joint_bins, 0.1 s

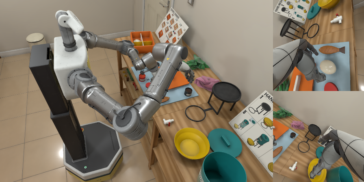R joints 76 89 -42 107 -93 84 -141, 553 -332 1241, 0 0 -100, 100 0 0, 104, tips 9 -10 133, 25 112 135, 7 113 135, -11 113 131. L joints 60 21 -62 112 41 -91 38, 567 -71 947, 1 24 -97, -67 72 17, 49, tips 11 -6 134, 16 -96 135, 7 -47 80, -11 -44 71. Torso joints 736. Base. Camera 144 -972 1919, 20 66 -72, 96 -28 0

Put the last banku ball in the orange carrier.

128 128 128 128 128 128 128 255 128 128 128 128 128 128 128 128 128 128 128 128 125 128 125 127 124 131 127 121 128 128 128 128 128 128 128 128 128 128 128 128 128 128 128 128
